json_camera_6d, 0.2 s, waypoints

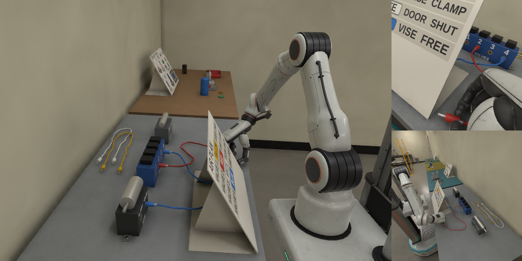R 162 148 1259, 7 100 5, -98 7 -20, 0, tips 25 50 154, 26 79 156, 9 63 92, -14 60 82, -31 58 74. Base. Camera 1509, 3 -91 -41
{"arm": {"position": [0.162, 0.148, 1.259], "rotation": [0.206, 0.032, -0.978, -0.976, 0.073, -0.204], "gripper": 0.000, "thumb": [0.025, 0.050, 0.154], "index": [0.026, 0.079, 0.156], "middle": [0.009, 0.063, 0.092], "ring": [-0.014, 0.060, 0.082], "little": [-0.031, 0.058, 0.074]}, "base": [0.000, 0.000, 0.000]}

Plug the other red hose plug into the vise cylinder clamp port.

{"arm": {"position": [0.140, 0.115, 1.272], "rotation": [0.087, 0.059, -0.994, -0.990, 0.113, -0.080], "gripper": 0.000, "thumb": [0.028, 0.070, 0.144], "index": [0.030, 0.060, 0.146], "middle": [0.009, 0.064, 0.090], "ring": [-0.015, 0.061, 0.080], "little": [-0.030, 0.059, 0.073]}, "base": [0.000, 0.000, 0.000]}
